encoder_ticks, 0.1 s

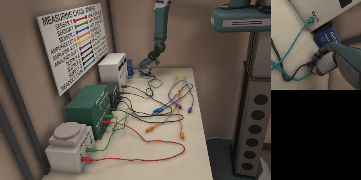R joints 17 81 93 -34 -26, 573 -161 17, 2 -28 -96, 100 6 0, 25, tips 15 26 124, 23 66 125, 7 67 125. Torso joints 849. Base. Camera 177 1160 567, 31 -84 -44, -95 -31 -9
2245,2967,3108,1660,1749,25,15,26,124,23,66,125,7,67,125,849,0,0,2048

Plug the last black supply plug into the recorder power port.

2236,2970,3109,1653,1728,15,15,33,124,24,62,126,7,61,125,848,0,0,2048
